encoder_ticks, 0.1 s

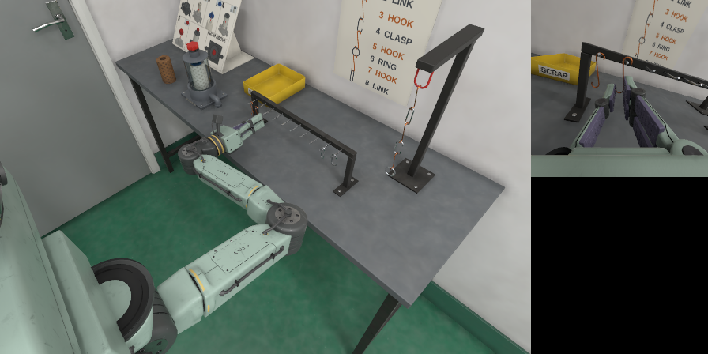R joints 2 75 -94 104 -16 -100 -106, 774 395 93, 100 5 0, 5 -96 28, 12. Torso joints 561. Base. Camera 316 -281 738, 38 54 -75, 78 -62 -5
2070,2900,979,3230,1870,915,844,12,561,0,0,2048

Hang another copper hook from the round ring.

2066,2897,976,3249,1865,891,840,9,561,0,0,2048
